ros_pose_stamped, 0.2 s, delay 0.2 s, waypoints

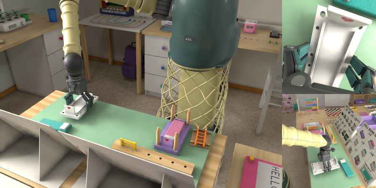R 739 -353 46, 0 0 -100, 16 -99 0, 100. Camera 1536 445 774, -74 -42 -52, -49 87 -1
pose: {position: {x: 0.7393, y: -0.3531, z: 0.0464}, orientation: {x: -0.997, y: -0.080, z: -0.003, w: 0.001}}
gripper: {position: 0.0996}

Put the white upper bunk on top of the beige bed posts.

pose: {position: {x: 0.7327, y: -0.2726, z: 0.1365}, orientation: {x: -0.996, y: -0.088, z: 0.001, w: 0.001}}
gripper: {position: 0.0898}
